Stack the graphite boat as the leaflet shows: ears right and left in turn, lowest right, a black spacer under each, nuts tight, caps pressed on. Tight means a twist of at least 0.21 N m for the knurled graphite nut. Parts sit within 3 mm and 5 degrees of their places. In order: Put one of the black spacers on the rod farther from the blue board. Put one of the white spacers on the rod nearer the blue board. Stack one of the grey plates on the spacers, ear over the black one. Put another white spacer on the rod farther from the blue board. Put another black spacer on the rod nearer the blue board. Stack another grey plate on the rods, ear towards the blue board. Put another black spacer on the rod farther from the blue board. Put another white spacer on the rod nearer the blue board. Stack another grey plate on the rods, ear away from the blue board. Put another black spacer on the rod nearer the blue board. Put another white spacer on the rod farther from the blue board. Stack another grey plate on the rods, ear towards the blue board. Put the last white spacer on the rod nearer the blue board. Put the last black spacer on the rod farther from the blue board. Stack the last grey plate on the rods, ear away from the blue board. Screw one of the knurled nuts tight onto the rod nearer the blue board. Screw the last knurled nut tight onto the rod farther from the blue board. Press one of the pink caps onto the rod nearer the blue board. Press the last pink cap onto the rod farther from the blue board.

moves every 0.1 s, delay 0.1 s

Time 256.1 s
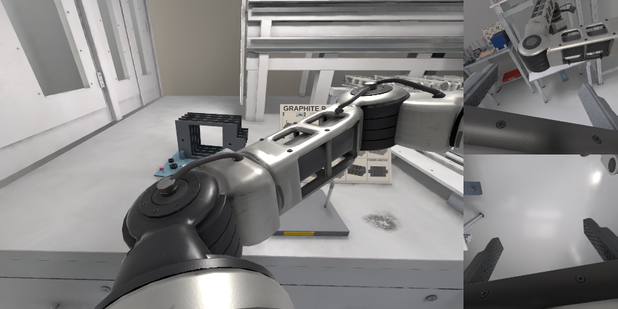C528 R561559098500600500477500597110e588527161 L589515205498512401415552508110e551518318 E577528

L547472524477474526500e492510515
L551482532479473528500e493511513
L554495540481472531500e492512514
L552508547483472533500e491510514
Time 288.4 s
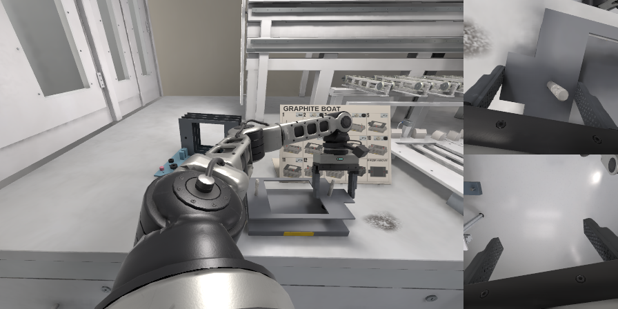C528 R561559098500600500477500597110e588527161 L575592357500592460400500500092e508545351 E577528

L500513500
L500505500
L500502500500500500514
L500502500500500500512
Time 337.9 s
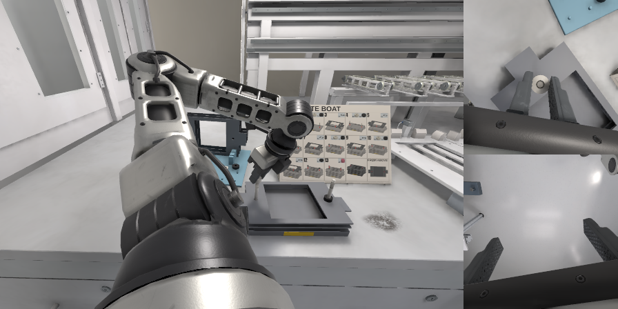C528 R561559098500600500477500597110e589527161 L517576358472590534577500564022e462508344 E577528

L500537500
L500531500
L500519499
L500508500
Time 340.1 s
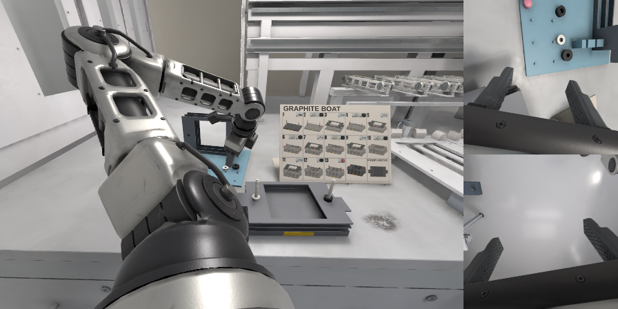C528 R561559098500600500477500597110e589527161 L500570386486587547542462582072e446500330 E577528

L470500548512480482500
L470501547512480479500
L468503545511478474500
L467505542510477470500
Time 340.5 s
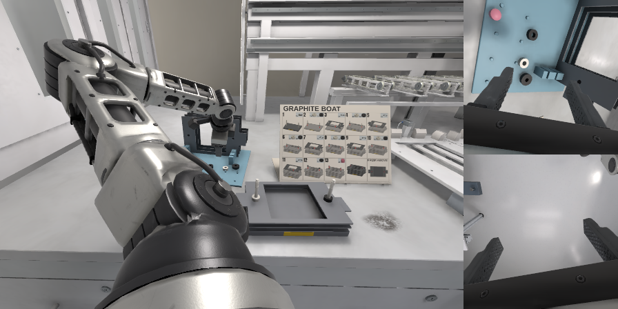C528 R561559098500600500477500597110e589527161 L485571409494579561497439579072e438507327 E577528

L466506540509478466500
L466506538509478463500e481535493
L466506537509478462500
L466507537509478462500
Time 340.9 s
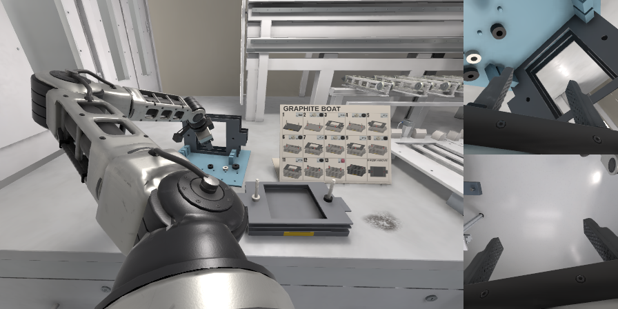C528 R561559098500600500477500597110e589527161 L471573424508571570448443564072e432516325 E577528

L465506537509478462500
L466505536509478464500
L470505532507481469500
L475506527506486475500
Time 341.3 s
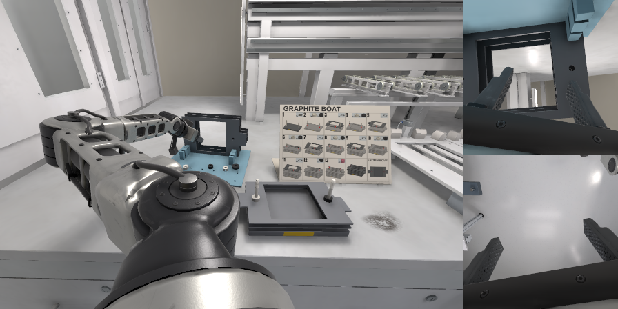C528 R561559098500600500477500597110e589527161 L454576441518551584406483531072e431537326 E577528

L481508521504491485500
L487510515502496494500
L494507508
hold
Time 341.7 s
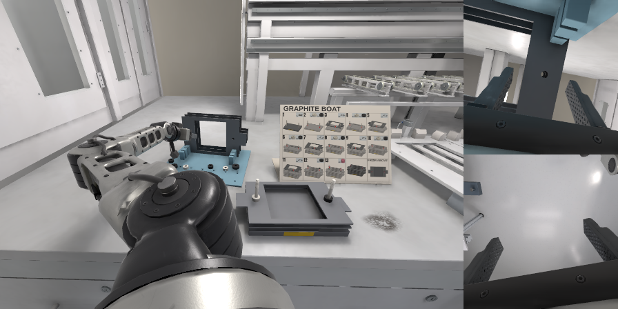C528 R561559098500600500477500597110e588527161 L446580449518543588402500520072e435547329 E577528

hold
hold
L502501509
L503503517
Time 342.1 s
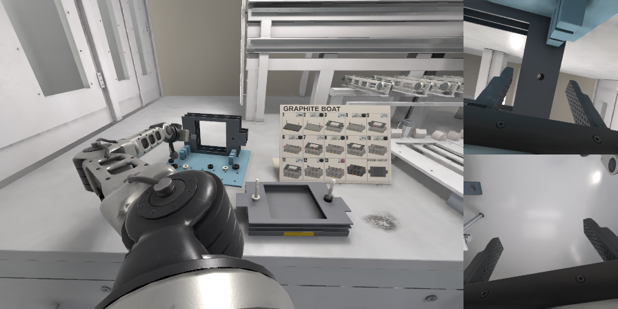C528 R561559098500600500477500597110e589527161 L446580449518543588402500520072e435547329 E577528

L504504520
L503504517
L503502510
L501501504
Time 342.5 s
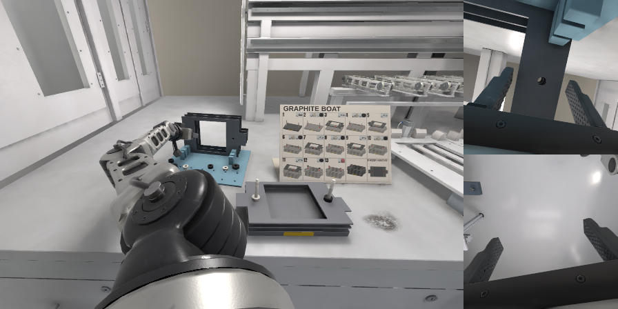C528 R561559098500600500477500597110e589527161 L448581457518543588402500520072e444551337 E577528

hold
hold
L500500500500500500460
L500500500500500500460
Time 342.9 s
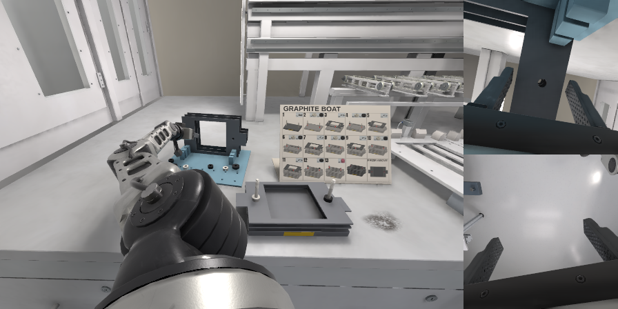C528 R561559098500600500477500597110e589527161 L448582458518543588402500520072e445551338 E577528

L500500500500500500460
L500500500500500500490
L500500500500500500490
L500500500500500500490
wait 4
L500489500
L500477500
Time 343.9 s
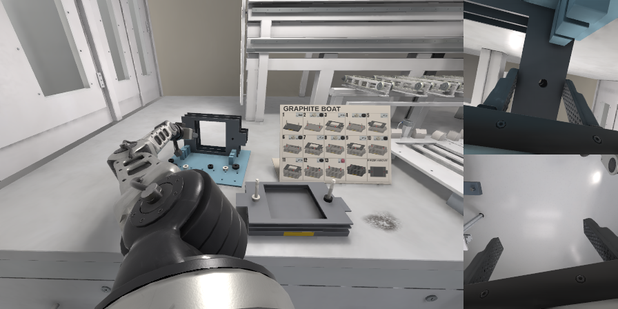C528 R561559098500600500477500597110e589527161 L448582458518543588402500520059e445551338 E577528

L501462499
L501452497
L501455484499500499500
L504465471497500499500
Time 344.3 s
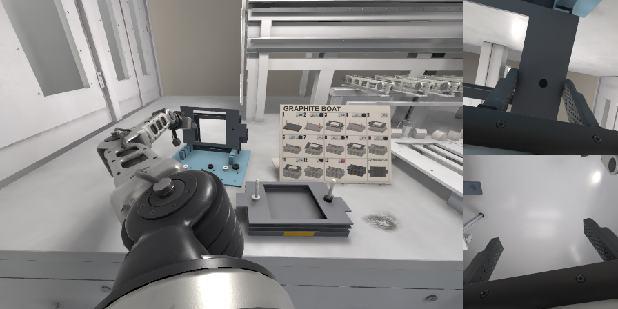C528 R561559098500600500477500597110e589527161 L448567457517544588402499520059e442543337 E577528

L511480466492500501500
L519493467486499502500
L523501469482499502500
L522502469481499502500
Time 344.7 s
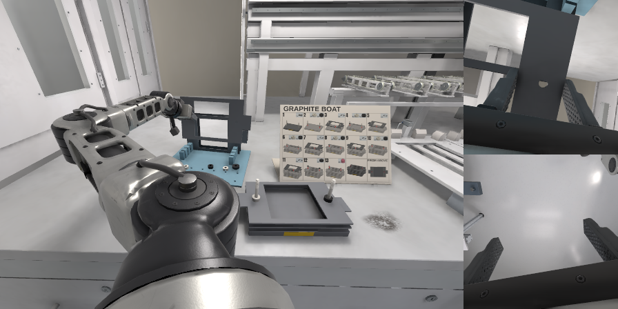C528 R561559098500600500477500597110e589527161 L453558444515554582402499519059e432529328 E577528

L522502469481499502500
L522502468482499502500
L523502468482499502500
L523502467481499502500
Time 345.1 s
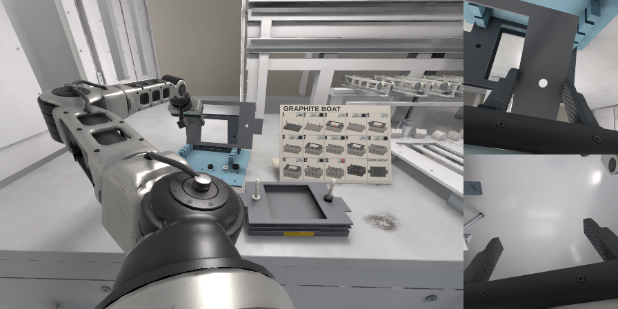C528 R561559098500600500477500597110e589527161 L463558431511575565402500518059e433519327 E577528

L526502466481499502500
L527502465481499502500
L528502463481498502500e513487508
L529502462481498502500e513488507
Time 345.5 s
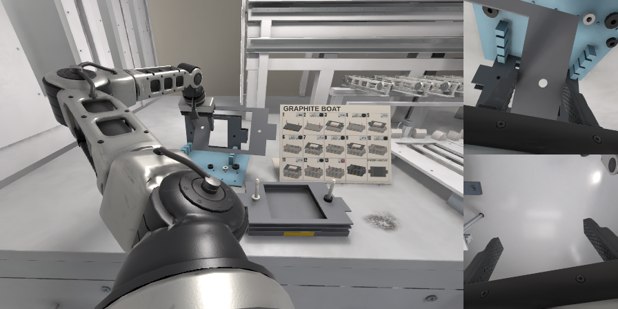C528 R561559098500600500477500597110e589527161 L473559417506591542401499516059e437513329 E577528

L531502460481498501500
L533502459481498501500
L534502458481498501500
L535502458481498501500
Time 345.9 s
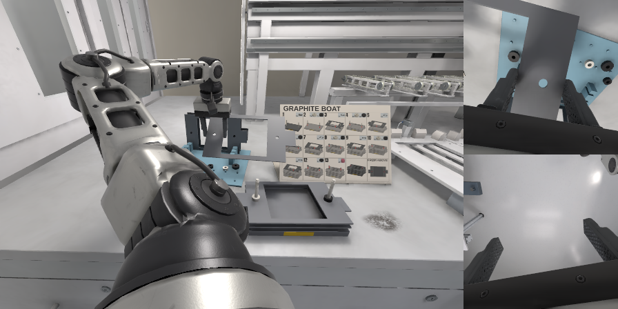C528 R561559098500600500477500597110e589527161 L486560400501599516401499513059e443508333 E577528

L534503457481497500500
L534506456481497500500
L533509456482497500500
L533512456483497500500
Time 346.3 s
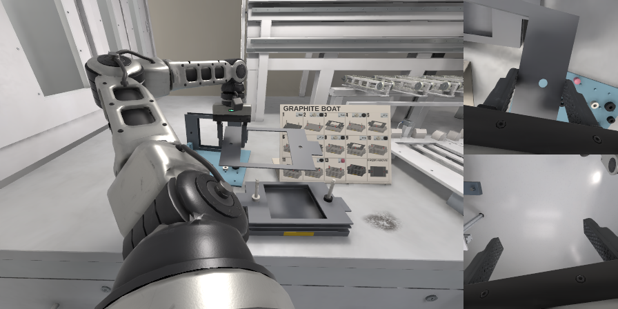C528 R561559098500600500477500597110e589527161 L503562379498599486400499508059e451510339 E577528

L531516457484496500500
L528519459486496499500
L522517467489497499500
L514512478493498499500
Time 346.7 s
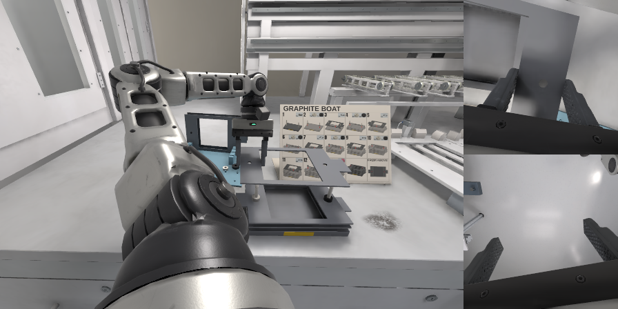C528 R561559098500600500477500597110e588527161 L514569363498594466400499503059e454513342 E577528

L507507489
L502502496499499499500
L501499500
hold
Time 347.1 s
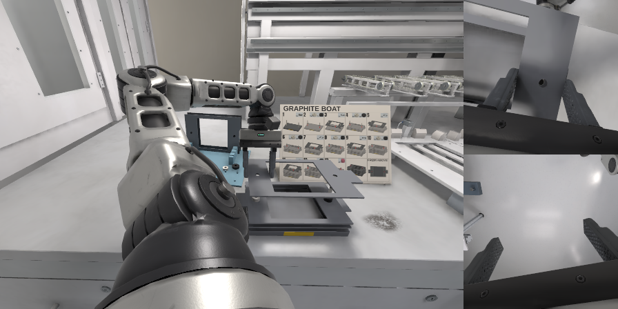C528 R561559098500600500477500597110e589527161 L518573357499592460400499501059e456514344 E577528

hold
L500503500500500498500
L500506500
L500507500
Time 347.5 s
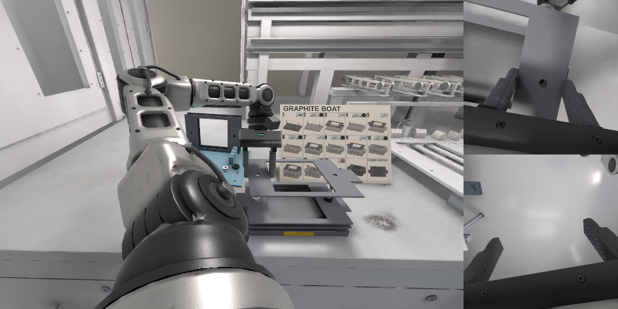C528 R561559098500600500477500597110e588527161 L518573357500592460400500500059e456514344 E577528

L501506500
L501505500
L500505500
L500506500
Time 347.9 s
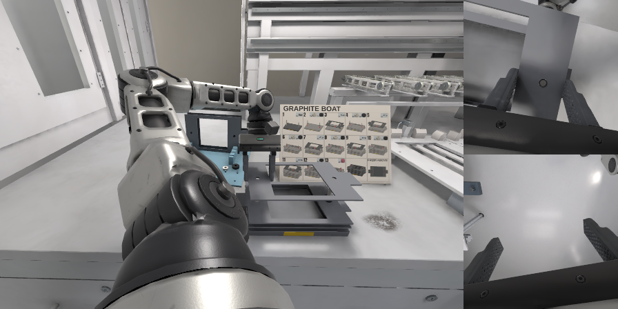C528 R561559098500600500477500597110e588527161 L518576357500592460400500500059e456515344 E577528

L500505500
L500503500
hold
hold
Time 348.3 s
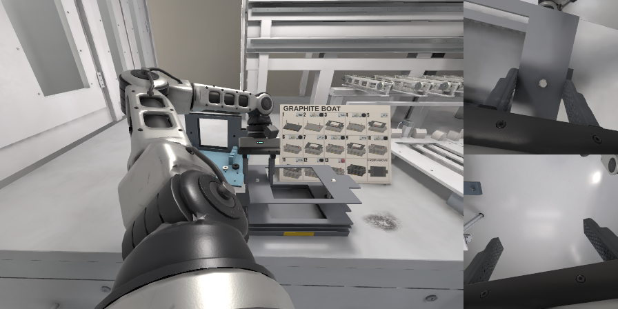C528 R561559098500600500477500597110e588527161 L518578357500592460400500500059e456515344 E577528

hold
L500507500
L500515500
L501524500
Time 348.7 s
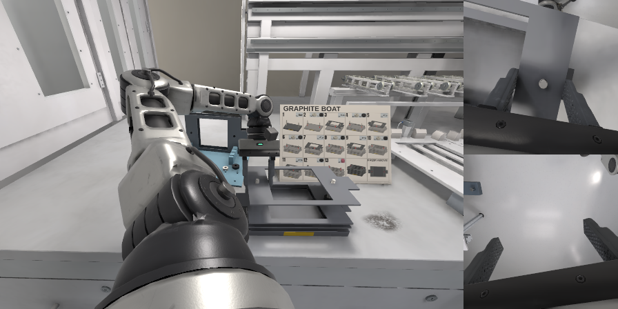C528 R561559098500600500477500597110e589527161 L518580357500592460400500500059e456515344 E577528

L500527500
L500522500
L500514500
L500506500
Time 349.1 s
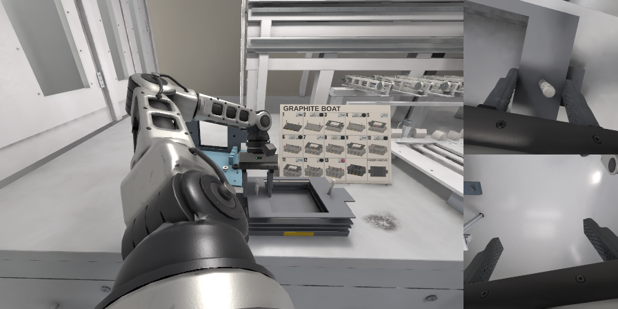C528 R561559098500600500477500597110e588527161 L518591357500592460400500500059e458517345 E577528

L500501501501500500515
L500501500501500500513
hold
L500500500
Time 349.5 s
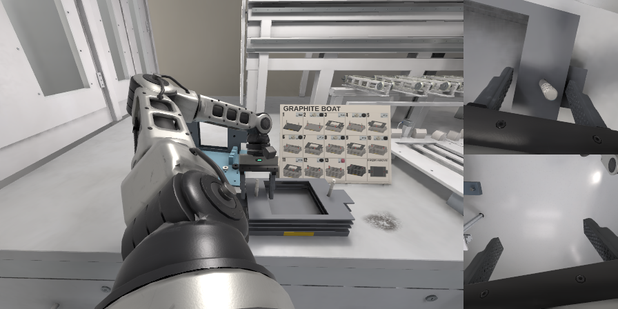C528 R561559098500600500477500597110e589527161 L518592357500592461400500501072e458517346 E577528

hold
hold
L500488500
L500475500
L500460500
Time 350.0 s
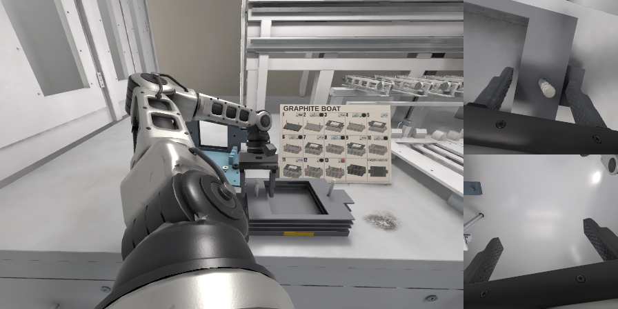C528 R561559098500600500477500597110e588527161 L518588357500592461400500500072e458517345 E577528

L499453502500503500500
L494463511502513498500
L489481520504525496463
L484495527506536495500
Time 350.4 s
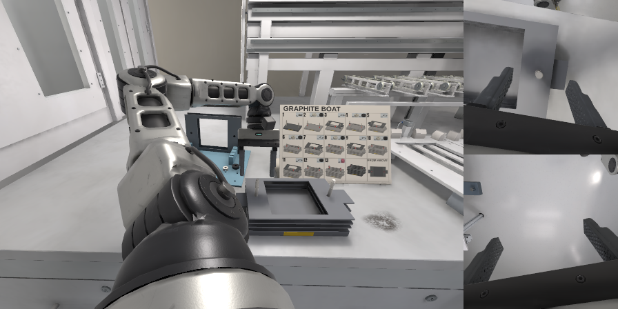C528 R561559098500600500477500597110e589527161 L515571361496593465402503520064e456514344 E577528

L482501532508542495500
L481503535509543494500
L482504535509544494500
L482504535509544494500
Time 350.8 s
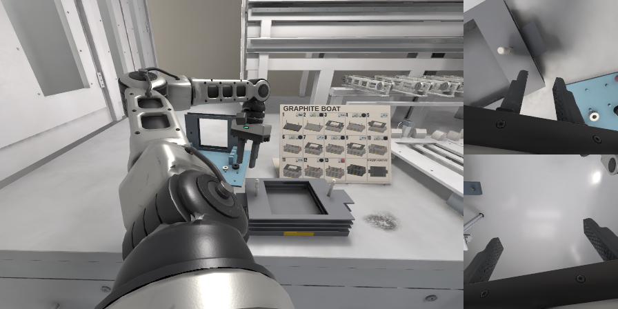C528 R561559098500600500477500597110e589527161 L508572376487598483433504574035e456515344 E577528

L482504535509544495500
L480506536508545498500
L477508536507545501500
L474511537506545506500
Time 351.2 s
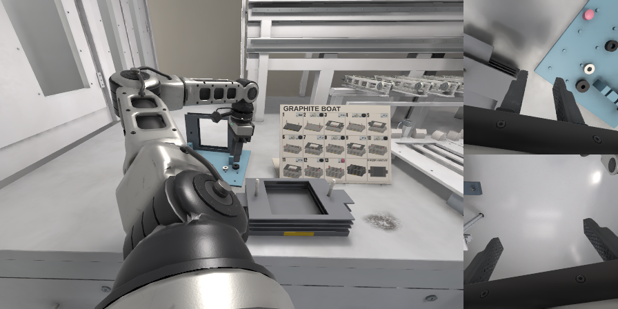C528 R561559098500600500477500597110e588527161 L499575391486599503493496600035e452515342 E577528

L471513537505544510500
L470514536505544511500
L471514537506544512500
L471513537506543512500
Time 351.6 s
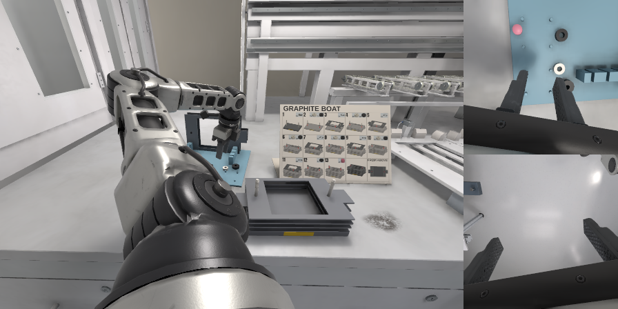C528 R561559098500600500477500597110e588527161 L488580405480596519550493587035e452515341 E577528

L473515535505541511500
L478518529504534509500
L485521521504526507500
L493524511502515504500
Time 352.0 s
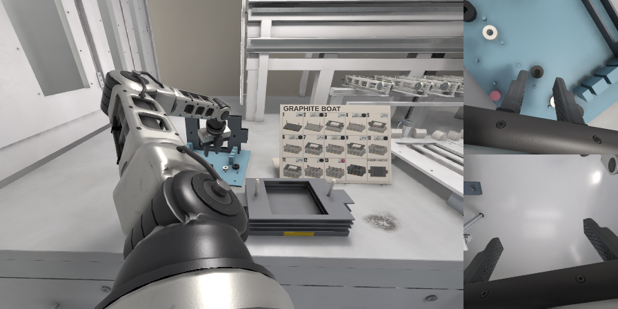C528 R561559098500600500477500597110e589527161 L476588420482591538590500544035e450516341 E577528

L497523504501506501500
L500514501
L500504500
hold
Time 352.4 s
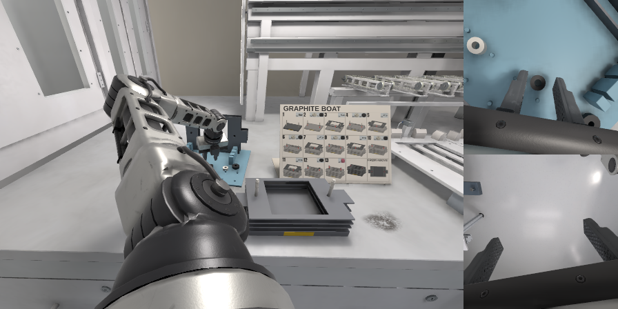C528 R561559098500600500477500597110e589527161 L476595421483590540592500539035e451517342 E577528

hold
L500508499
L500515499
L500518500
L500516500
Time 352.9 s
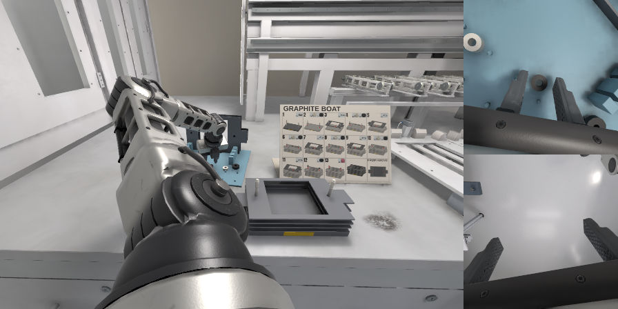C528 R561559098500600500477500597110e589527161 L476599421483590540592500539035e451518342 E577528

L500510499
L500503499
hold
hold
L500500500500500500465
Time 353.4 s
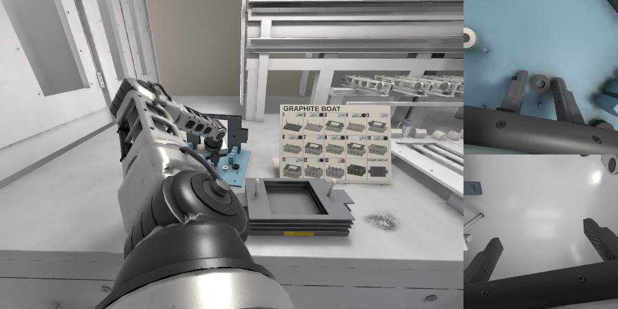C528 R561559098500600500477500597110e589527161 L476602420483590540592500539035e453519343 E577528

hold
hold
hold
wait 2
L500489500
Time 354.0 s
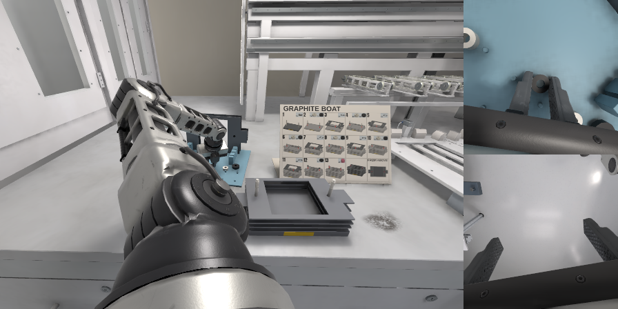C528 R561559098500600500477500597110e589527161 L476602420483590540592500539023e453519343 E577528

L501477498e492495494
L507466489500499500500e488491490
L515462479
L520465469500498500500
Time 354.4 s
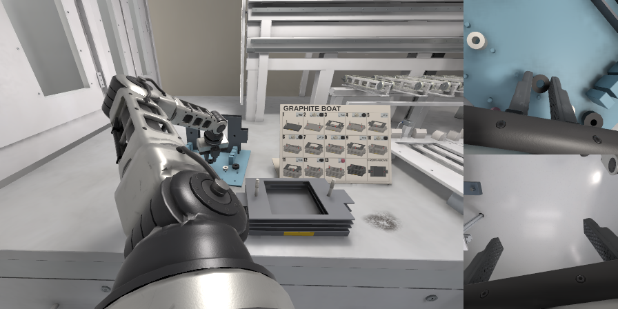C528 R561559098500600500477500597110e589527161 L477593418483590540592500539023e450517341 E577528

L524471463500497500500
L526474460
L527475459499498500500
L528477458499497500500
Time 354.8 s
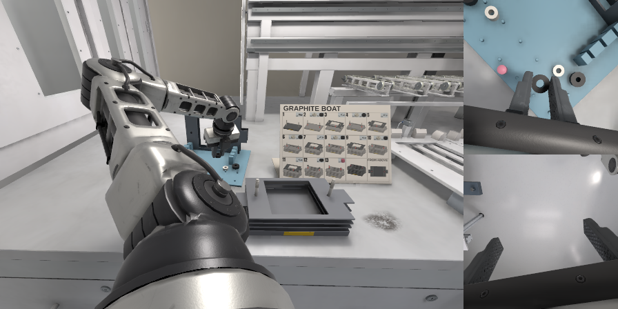C528 R561559098500600500477500597110e588527161 L487579404482590540591500542023e445510335 E577528

L529480457499497500500e501496499
L529485456499497500500e504499503
L529489455499497500500e507500506
L530494454499497500500e512503511
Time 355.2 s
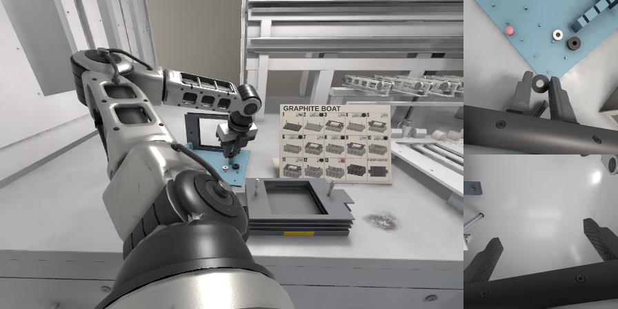C528 R561559098500600500477500597110e589527161 L500570383480590539589500546023e447507335 E577528

L531498453499497500500e517508516
L531502453499496500500
L529504455500496500500
L524504463e526512518
